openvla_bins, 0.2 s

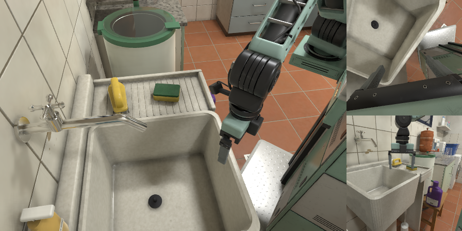R 156 71 616, 1 67 74, 59 -60 54, 110. Camera 810, -1 -67 -74

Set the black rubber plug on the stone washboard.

128 137 138 128 128 128 255
